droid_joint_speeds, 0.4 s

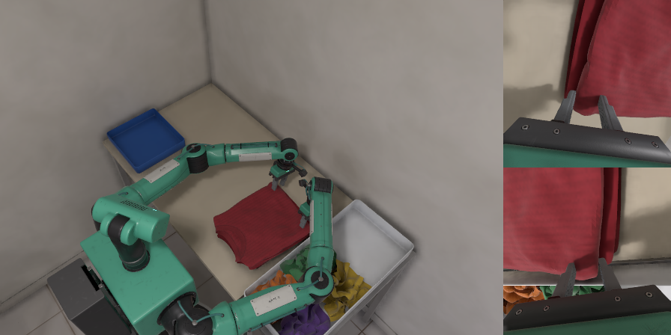R joints 83 19 -80 65 -91 102 -44, 689 -117 90, -21 0 -98, 98 0 -21, 40. L joints 83 11 -77 51 85 -103 -50, 726 92 89, -21 0 -98, -98 1 21, 39. Torso joints 581. Base. Camera -27 -627 1543, 39 47 -79, 76 -64 0

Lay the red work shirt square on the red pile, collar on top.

[-0.03, -0.01, -0.01, -0.02, -0.02, -0.03, -0.02, 0.64, -0.03, 0.00, 0.00, -0.01, -0.02, 0.03, -0.01, 0.64, 0.000, 0.000, 0.000, 0.000]
